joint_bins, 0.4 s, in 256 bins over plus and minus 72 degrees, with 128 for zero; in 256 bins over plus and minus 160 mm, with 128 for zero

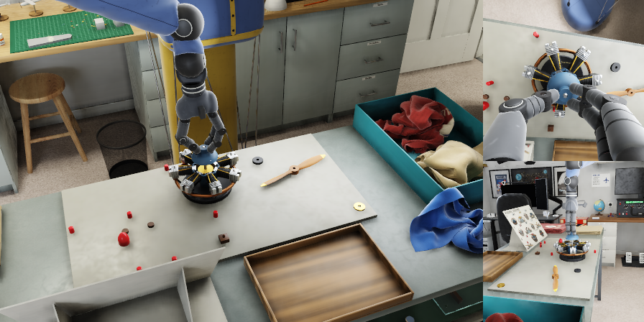R joints 111 43 -118 115 -69 10 66, 694 -225 167, -1 6 -100, -6 100 6, 15, tips 0 -19 175, 15 20 177, -15 17 177. Torso joints 729. Base. Camera 1808 -509 1014, -74 26 -62, 35 94 -1

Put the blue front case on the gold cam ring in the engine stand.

124 128 127 127 131 123 127 1 128 128 128 128 128 128 128 128 128 128 128 128 128
